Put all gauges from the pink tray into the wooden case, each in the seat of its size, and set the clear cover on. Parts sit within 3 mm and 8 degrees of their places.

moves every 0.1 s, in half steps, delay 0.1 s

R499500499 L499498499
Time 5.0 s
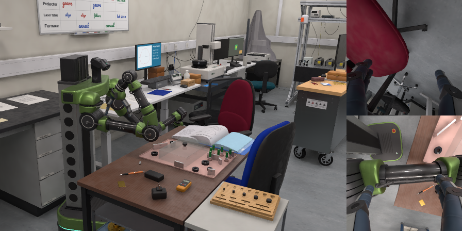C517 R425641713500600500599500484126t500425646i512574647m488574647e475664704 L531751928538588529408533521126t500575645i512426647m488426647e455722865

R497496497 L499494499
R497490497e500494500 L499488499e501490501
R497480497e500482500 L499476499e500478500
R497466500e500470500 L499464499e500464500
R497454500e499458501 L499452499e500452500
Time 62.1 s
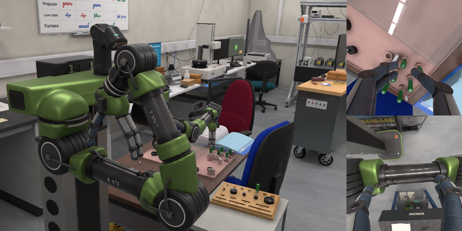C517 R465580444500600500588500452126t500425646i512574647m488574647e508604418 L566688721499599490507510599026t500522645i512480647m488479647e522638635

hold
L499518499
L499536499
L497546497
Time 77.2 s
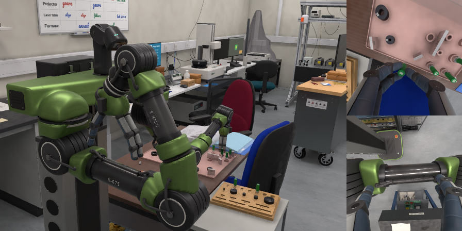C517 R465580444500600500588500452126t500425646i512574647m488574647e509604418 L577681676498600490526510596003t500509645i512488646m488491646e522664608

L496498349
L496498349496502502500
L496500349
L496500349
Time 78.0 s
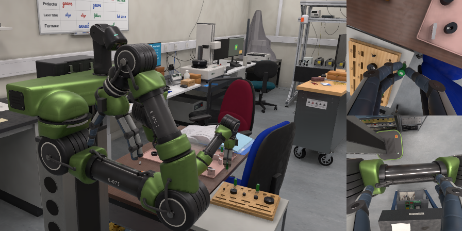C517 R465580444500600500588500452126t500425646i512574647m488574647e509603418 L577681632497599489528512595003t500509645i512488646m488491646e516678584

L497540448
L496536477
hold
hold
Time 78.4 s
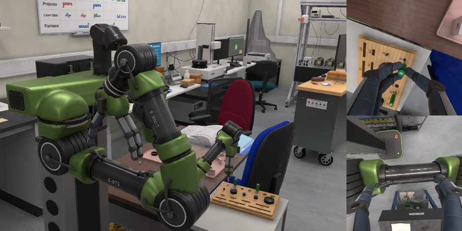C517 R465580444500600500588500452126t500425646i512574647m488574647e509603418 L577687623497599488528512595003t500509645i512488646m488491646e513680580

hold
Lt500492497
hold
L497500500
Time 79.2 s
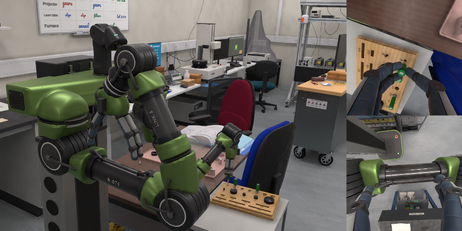C517 R465580444500600500588500452126t500425646i512574647m488574647e509603418 L577689624496599487528513595003t500510645i512488646m488491646e512680580

L499516499
L497516497
L497518500
L497518500
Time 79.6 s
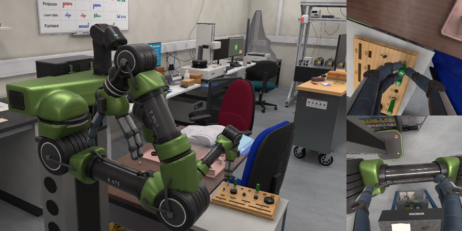C517 R465580444500600500588500452126t500425646i512574647m488574647e509603418 L577692623496599487529514595003t500510645i512488646m488491646e511681579

hold
hold
hold
hold
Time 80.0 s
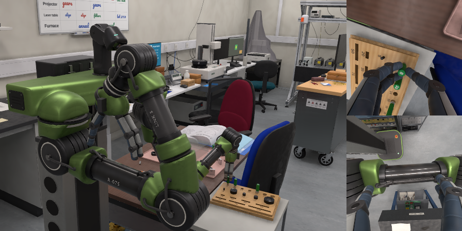C517 R465580444500600500588500452126t500425646i512574647m488574647e509603418 L577694623496599487528513595003t500510645i512488646m488491646e510681579

Lt500494497i500508496m500505498
Lt500498499i500503499m500502499
Lt500501500i500499500m500499500
Lt500502500i500498500m500498500
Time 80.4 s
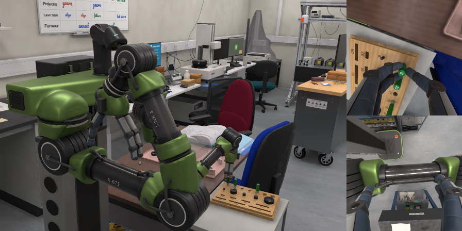C517 R465580444500600500588500452126t500425646i512574647m488574647e509603418 L577694623496599487528513595005t500511645i512487646m488491646e510681579

Lt500503500i500496500m500496500
Lt500504500i500496500m500495500
Lt500506500i500494500m500492500
Li500497500m500494500
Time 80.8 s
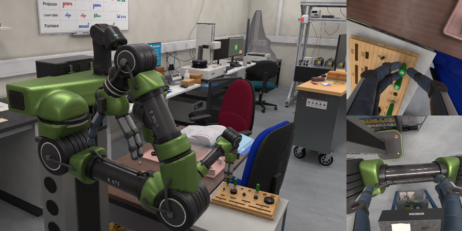C517 R465580444500600500588500452126t500425646i512574647m488574647e509603418 L577694623496599487528513595014t500516645i512483646m488485646e510681579

Li500499500m500497500
hold
Lt500501500
hold
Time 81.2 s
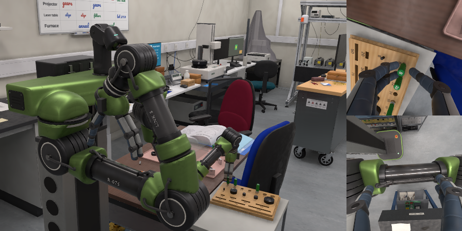C517 R465580444500600500588500452126t500425646i512574647m488574647e509603418 L577694623496599487528513595020t500519645i512482646m488482646e510681579

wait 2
L497496500
L499478504
L501458517500498500500
L506446549500496500500
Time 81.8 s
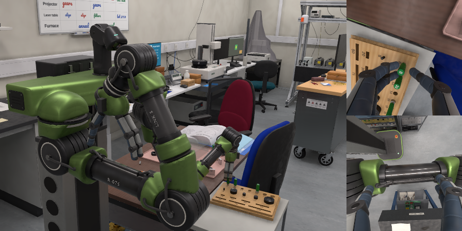C517 R465580444500600500588500452126t500425646i512574647m488574647e509603418 L577691624496599487528513595020t500519645i512482646m488482646e511681580

L510446583501492499500
L514460614501492499500
L516472632503490500500t500503500i500497500m500497500
L518484642503490500500
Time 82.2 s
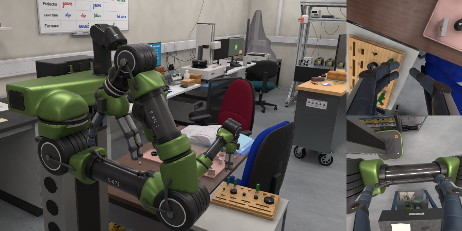C517 R465580444500600500588500452126t500425646i512574647m488574647e509603418 L580685639497599487524513596021t500520645i512481646m488482646e518675589

L517490647503488500500i500498500
L518494648501488499500
L518496648503488497500
L518498648503488497500
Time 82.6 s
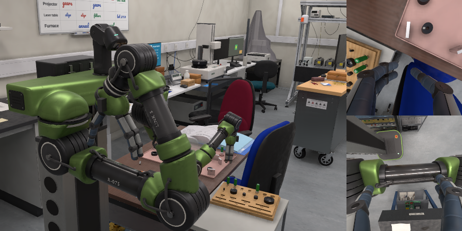C517 R465580444500600500588500452126t500425646i512574647m488574647e509603418 L583684663497599487518513597026t500522645i512479646m488479646e524667602

L518498648504488498500
L518498648504488498500
L518498645504490498500
L518500639504490498500
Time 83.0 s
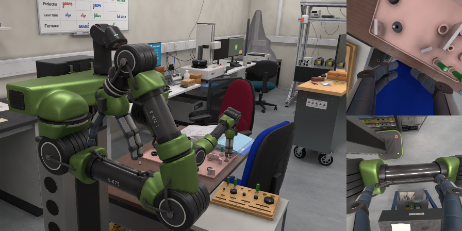C517 R465580444500600500588500452126t500425646i512574647m488574647e509604418 L586684686498599488512512599026t500522645i512479646m488479646e529654615

L515504628504490498500
L511512603
L507520572503494497500
L504518539
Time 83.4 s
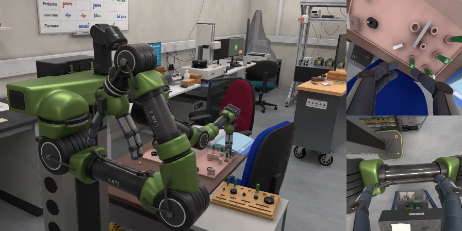C517 R465580444500600500588500452126t500425646i512574647m488574647e509604418 L588686704499599489508511599026t500522645i512479646m488479646e533639626

hold
hold
L499500501
hold
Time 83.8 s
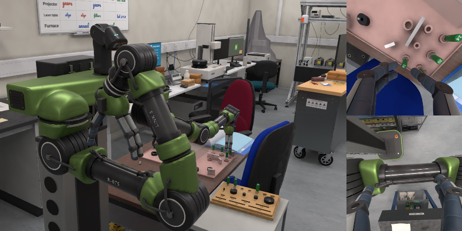C517 R465580444500600500588500452126t500425646i512574647m488574647e508604418 L589687706500599489507511599026t500522645i512479646m488479646e533637628

hold
L497518500
L497536500
L497546497
L499540499
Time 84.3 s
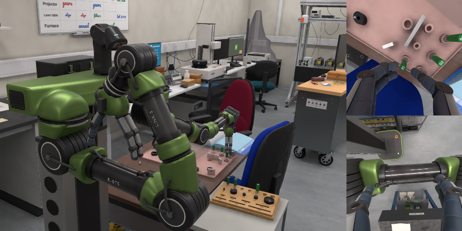C517 R465580444500600500588500452126t500425646i512574647m488574647e509604418 L589692706500599489507511599026t500522645i512479646m488479646e533637628

L497526497
hold
hold
Lt500496500i500504500m500504500
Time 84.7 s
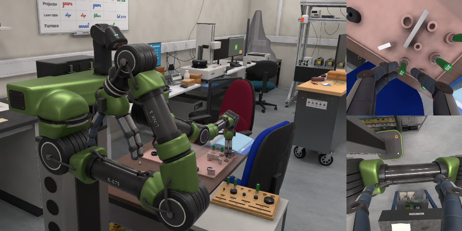C517 R465580444500600500588500452126t500425646i512574647m488574647e509604418 L589695706500599489507511599025t500522645i512479646m488479646e533638627

hold
L497498500t500495500i500504500m500504500
Lt500495500i500505500m500505500
Lt500495500
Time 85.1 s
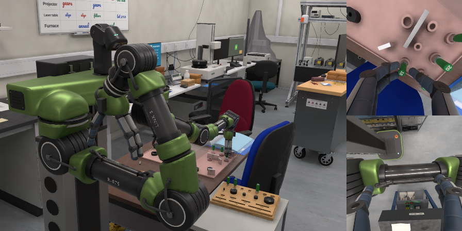C517 R465580444500600500588500452126t500425646i512574647m488574647e509604418 L589695706500599489507511599016t500517645i512484646m488484646e533638627

Lt500495500i500505500m500505500
Lt500495500i500505500m500505500
Lt500495500i500505500m500505500
Lt500499500i500501500m500501500
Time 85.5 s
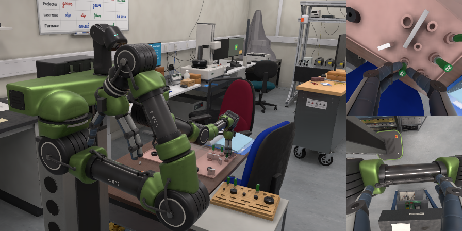C517 R465580444500600500588500452126t500425646i512574647m488574647e509604418 L589695706500599490507510599006t500512646i512488647m488489647e533638627

L499496499t500496498i500503498m500503498
L499492499t500492496i500506497m500506497
L499484499t500490495i500508497m500508497
L499476499
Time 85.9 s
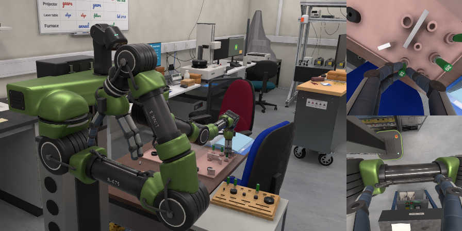C517 R465580444500600500588500452126t500425646i512574647m488574647e509604418 L589694706500599490507510599004t500510645i512490646m488489646e533638627

L496472499t500491496m500508497
L496470499
L497476500
hold
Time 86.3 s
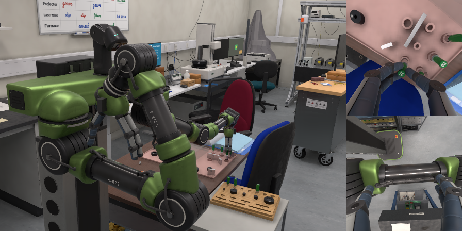C517 R465580444500600500588500452126t500425646i512574647m488574647e509604418 L589691706500599490507510599003t500510644i512490646m488489646e533638628

hold
hold
hold
L496472496
L497446492
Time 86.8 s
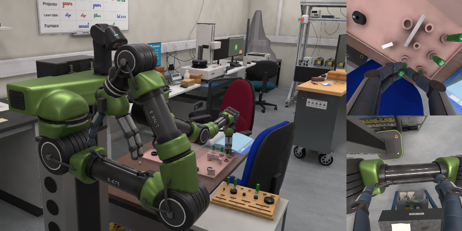C517 R465580444500600500588500452126t500425646i512574647m488574647e509604418 L589690706500599489507511599003t500510644i512490646m488489646e533637628

L496414480
L494394465500502500500
L494384445
L492382427499504501500
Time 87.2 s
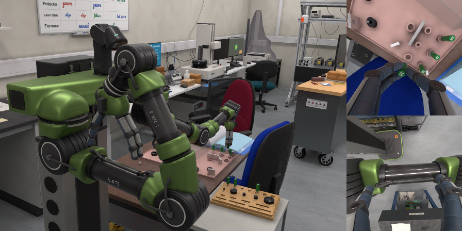C517 R465580444500600500588500452126t500425646i512574647m488574647e508604418 L588675702500600490508510599003t500510644i512490646m488489646e533639626

L492388408
L493398393497504500500
L500412380497504500500
L504426370497504500500
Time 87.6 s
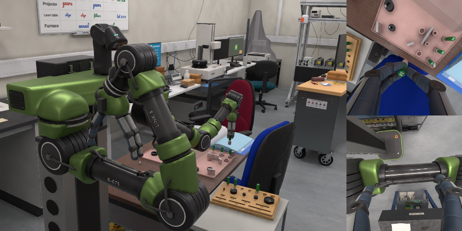C517 R465580444500600500588500452126t500425646i512574647m488574647e509604418 L588657684500599490510510599003t500510644i512490646m488489646e535644620

L511438362497504500500
L516452359497506500500
L523466358499506499500
L529480355503508497500
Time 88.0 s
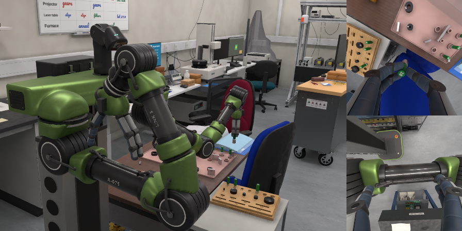C517 R465580444500600500588500452126t500425646i512574647m488574647e509604418 L591651665500599490512510599003t500510644i512490646m488489646e538650612

L536492356505508494500
L542504356510510493500
L546516360507510493500
L549526362t500492497i500507497m500509496
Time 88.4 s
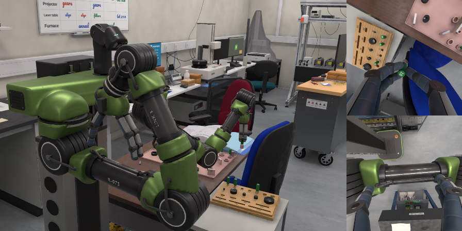C517 R465580444500600500588500452126t500425646i512574647m488574647e509603418 L598651643503600494518505598003t500510644i512490646m488489646e541656599

L552536368500506497500
L555548373494504500500
L557560381492502503500
L558572388488500508500
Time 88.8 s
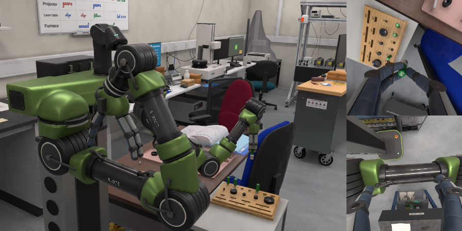C517 R465580444500600500588500452126t500425646i512574647m488574647e509603418 L607658623503600493520506598003t500510645i512490646m488490646e542660587

L556584396489500509500
L552594406490500507500
L541604424493500504500
L532606439
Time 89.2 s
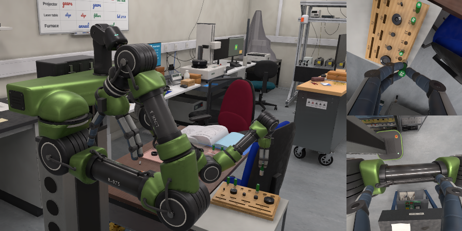C517 R465580444500600500588500452126t500425646i512574647m488574647e509603418 L616675607499599487519513597003t500510645i512490646m488490646e543662579

L520596461
L510580477
L504552490
hold
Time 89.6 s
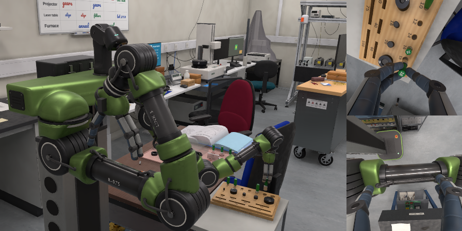C517 R465580444500600500588500452126t500425646i512574647m488574647e509603418 L619686603498599487519514597003t500510645i512490646m488490646e540666576

hold
hold
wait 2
L496502499
L496508499503500500500
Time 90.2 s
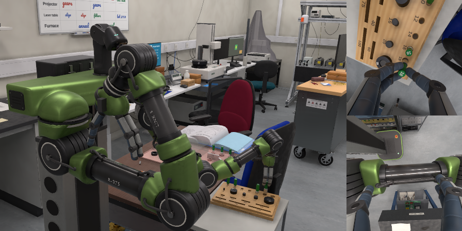C517 R465580444500600500588500452126t500425646i512574647m488574647e509603418 L619688603499599487519513597003t500510645i512490646m488490646e539666576

L497514497
L499516499
L499516499
L497518500
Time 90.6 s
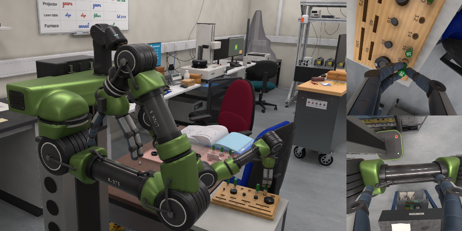C517 R465580444500600500588500452126t500425646i512574647m488574647e509603418 L619690603499599488519512597003t500510645i512490646m488490646e538667575

L497518500
L497516500
L497510500
hold
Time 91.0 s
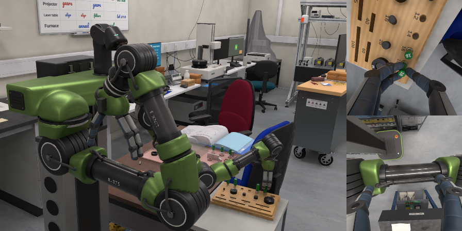C517 R465580444500600500588500452126t500425646i512574647m488574647e509603418 L618693603499599488519512597003t500510645i512490646m488490646e537668575

hold
hold
L499498499
hold
Lt500494497i500505498m500506497
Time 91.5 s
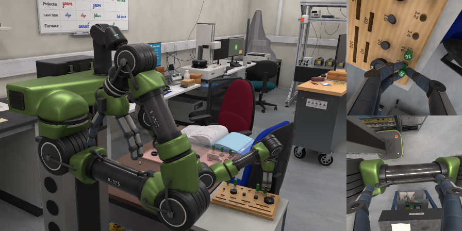C517 R465580444500600500588500452126t500425646i512574647m488574647e509603418 L618694603499599488519512597003t500510645i512490646m488490646e537668575

Lt500498499i500502499m500502499
Lt500501500i500499500m500499500
Lt500502500i500498500m500498500
Lt500503500i500497500m500497500
Lt500504500i500496500m500496500
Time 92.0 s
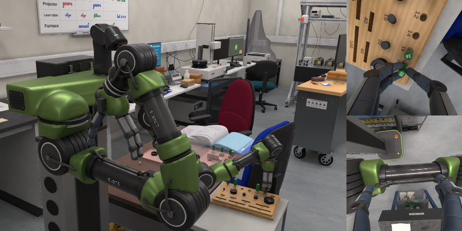C517 R465580444500600500588500452126t500425646i512574647m488574647e509603418 L619694603499599488519512597008t500513645i512488646m488487646e537668575

Lt500505500i500494500m500494500
Lt500505500
Lm500498500
Lt500502501
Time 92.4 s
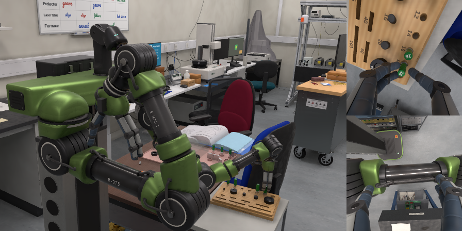C517 R465580444500600500588500452126t500425646i512574647m488574647e509603418 L619694603499599488519512597020t500519646i512482646m488482646e537668575

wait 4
L497494500
L496476502
L493450504
L484422518
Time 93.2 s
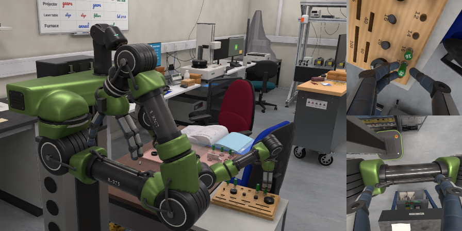C517 R465580444500600500588500452126t500425646i512574647m488574647e509603418 L618693603499599488520512597020t500519646i512482646m488482646e538667575

L471404534503500500500
L454398555
L440402573504502501500t500503500i500497501m500497501
L430412587504502501500
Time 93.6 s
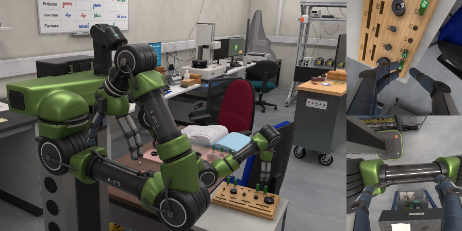C517 R465580444500600500588500452126t500425646i512574647m488574647e509603418 L613677610499599489520511597021t500520646i512481646m488482646e539665579

L423424598506502500500m500497500
L422436605i500499500
L419446610506502500500
L421456615506502500500
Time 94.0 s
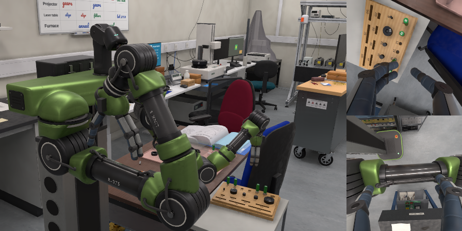C517 R465580444500600500588500452126t500425646i512574647m488574647e509603418 L603667624499600491521509597026t500522646i512479647m488479646e537664588

L421462620507502498500
L424472623507500498500
L425480624507500498500
L428488627508500500500
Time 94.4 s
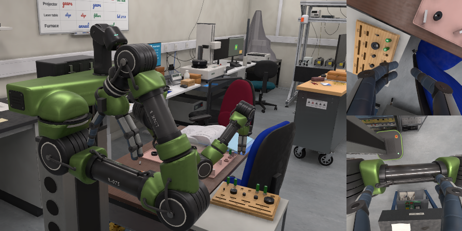C517 R465580444500600500588500452126t500425646i512574647m488574647e509603418 L589661645500600495521505598026t500522646i512479647m488479646e533664597

L431492630508502500500
L437496632508502500500
L443498635507502498500
L448498638507502498500
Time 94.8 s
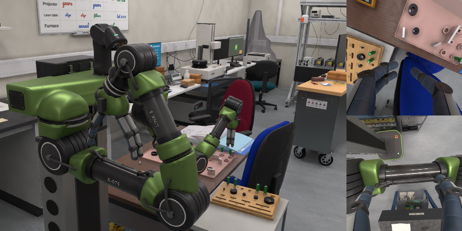C517 R465580444500600500588500452126t500425646i512574647m488574647e509603418 L580661664500600498522502598026t500522646i512479647m488479646e528662606

L453498639508502497500
L460500640510502498500
L465502640510500498500
L474508642510500498500
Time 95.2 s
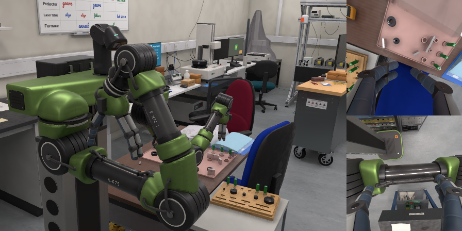C517 R465580444500600500588500452126t500425646i512574647m488574647e509604418 L574661686500600502523498597026t500522646i512479647m488479646e525657617

L480516642508500497500
L487528641508502497500
L492542638508502497500
L499556630508502497500
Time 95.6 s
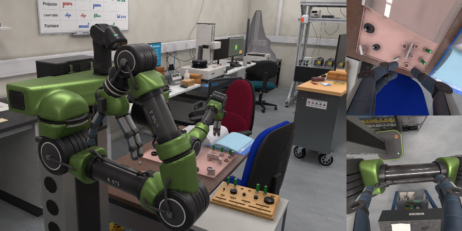C517 R465580444500600500588500452126t500425646i512574647m488574647e509604418 L571664708501600505524495597026t500522646i512479647m488479646e523649626

L503570620508502497500
L505584600
L506592579507500498500
L505588551
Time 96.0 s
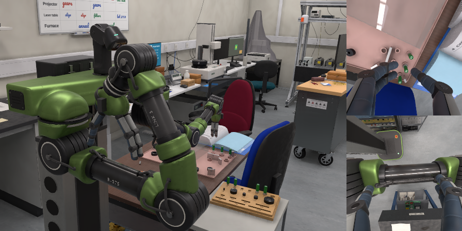C517 R465580444500600500588500452126t500425646i512574647m488574647e508604418 L571675727502600508524492597026t500522646i512479647m488479646e523639634

L504574528504500498500
L503550511
L500526503
hold
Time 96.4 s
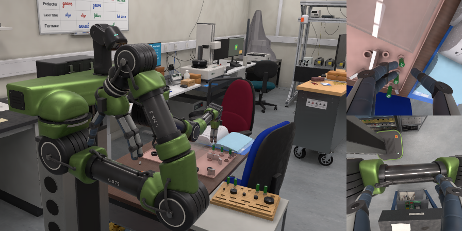C517 R465580444500600500588500452126t500425646i512574647m488574647e508604418 L572686732502600510524490597026t500522646i512479647m488479646e523637635

hold
hold
hold
L499518499
L499538499
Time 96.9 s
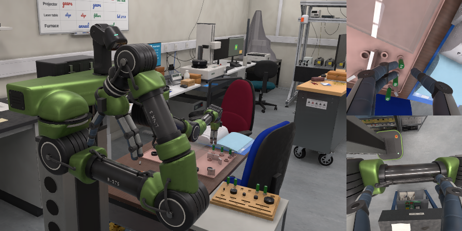C517 R465580444500600500588500452126t500425646i512574647m488574647e508604418 L572687732502599510524490596026t500522646i512479647m488479646e523637635

L499546499
L499540499
L499526499
hold
